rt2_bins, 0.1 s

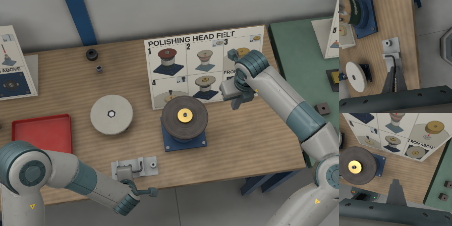R 616 -408 219, 0 0 -100, 13 -99 0, 0. L 486 -21 25, 50 0 -87, -87 1 -50, 5. Base. Camera 185 -130 1313, 37 -5 -93, -14 -99 0

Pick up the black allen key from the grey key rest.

0 128 128 128 128 128 128 255 128 127 133 128 128 128 255 128 128 128
